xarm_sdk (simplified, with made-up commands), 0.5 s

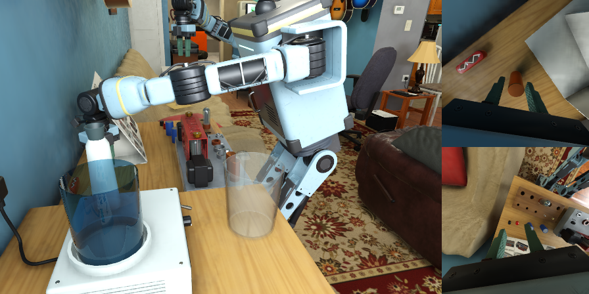R 330 -358 333, 0 0 -100, -57 82 0, 38. L 648 124 48, 0 0 -100, -71 -71 0, 44. Base. Camera 472 1053 496, -20 -89 -40, -98 21 1
right.set_servo_cartesian([329.7, -358.0, 332.8, 180.0, 0.1, -145.5])
right.set_gripper_position(295)
left.set_servo_cartesian([647.8, 124.0, 48.4, -180.0, 0.0, -45.0])
left.set_gripper_position(338)
base.move(0.0, 0.0, 0.0)

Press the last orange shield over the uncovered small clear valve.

right.set_servo_cartesian([329.7, -358.0, 332.7, 180.0, 0.1, -145.5])
left.set_servo_cartesian([647.7, 123.5, 53.4, -180.0, 0.0, -45.0])
left.set_gripper_position(169)
